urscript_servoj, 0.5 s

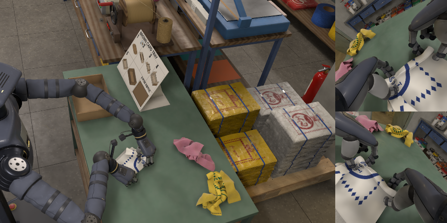R joints 63 47 -81 119 31 -87 112, 521 -176 857, 12 21 -97, 81 -58 -3, 26, tips 16 26 124, 24 66 125, 6 67 125, -10 40 66, -21 39 60. L joints 83 1 -100 51 107 -45 -19, 623 -107 857, -9 0 -100, -45 89 4, 28, tips 15 -25 124, 24 -67 125, 6 -68 125, -10 -40 66, -21 -39 60. Torso joints 667. Base. Camera 226 -1037 2270, 33 62 -72, 93 -36 11
servoj([1.0925, 0.8254, -1.4201, 2.0755, 0.5333, -1.5261, 1.9634]) # right
rq_move(187) # right
set_thumb([0.016, 0.026, 0.124]) # right
set_index([0.024, 0.066, 0.125]) # right
set_middle([0.006, 0.067, 0.125]) # right
set_ring([-0.010, 0.040, 0.066]) # right
set_little([-0.021, 0.039, 0.060]) # right
servoj([1.4433, 0.0231, -1.7520, 0.8869, 1.8648, -0.7835, -0.3390]) # left
rq_move(181) # left
set_thumb([0.015, -0.025, 0.124]) # left
set_index([0.024, -0.067, 0.125]) # left
set_middle([0.006, -0.068, 0.125]) # left
set_ring([-0.010, -0.040, 0.066]) # left
set_little([-0.021, -0.039, 0.060]) # left
set_torso([0.667])
set_base([0.000, 0.000, 0.0000])

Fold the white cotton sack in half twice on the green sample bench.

servoj([1.0830, 0.8167, -1.4247, 2.0920, 0.5205, -1.5438, 1.9810]) # right
rq_move(224) # right
set_thumb([0.015, 0.032, 0.125]) # right
set_index([0.024, 0.056, 0.125]) # right
set_middle([0.006, 0.059, 0.126]) # right
set_ring([-0.010, 0.041, 0.066]) # right
servoj([1.4472, 0.0564, -1.7575, 0.9361, 1.8534, -0.7740, -0.3202]) # left
rq_move(217) # left
set_thumb([0.015, -0.031, 0.124]) # left
set_index([0.024, -0.060, 0.125]) # left
set_middle([0.007, -0.061, 0.125]) # left
set_ring([-0.010, -0.040, 0.067]) # left
